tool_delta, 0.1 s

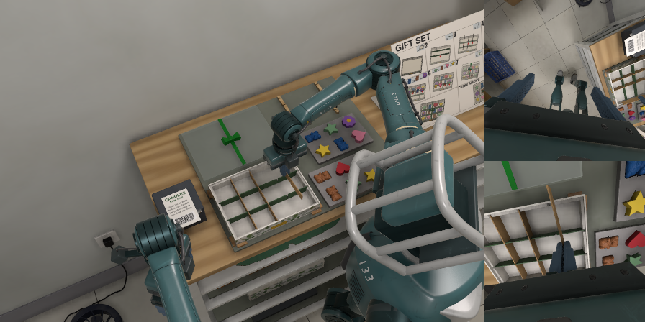R 39 1200 818, -1 100 4, 89 -1 46, 1. L -195 958 390, 0 100 0, 26 0 96, 110. Base. Camera 2147, -6 81 58, 100 7 0

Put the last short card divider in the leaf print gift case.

R483483507500499506499 L500500500
